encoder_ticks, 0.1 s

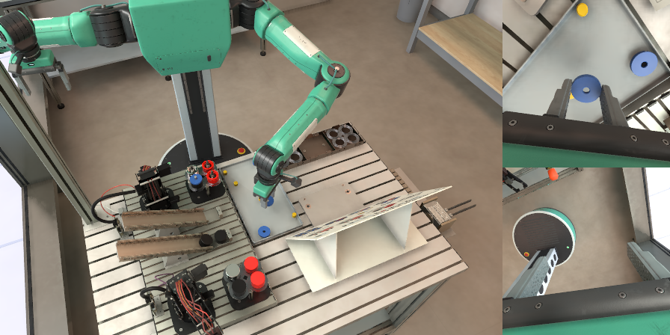R joints 110 99 -76 134 -67 116 -139, 295 -449 1169, -1 -1 -100, 0 -100 1, 110. L joints 74 32 -87 83 -103 83 -83, 653 174 865, 0 0 -100, 72 -69 -1, 39. Torso joints 661. Base. Camera 1331 -14 1926, -61 12 -78, 21 98 -1
3295,3169,1187,3578,1285,3370,464,110,2891,2416,1057,2993,879,2992,1107,39,661,0,0,2048

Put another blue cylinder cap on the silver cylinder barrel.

3295,3169,1187,3578,1285,3370,464,110,2921,2406,1069,3044,898,3036,1161,28,661,0,0,2048
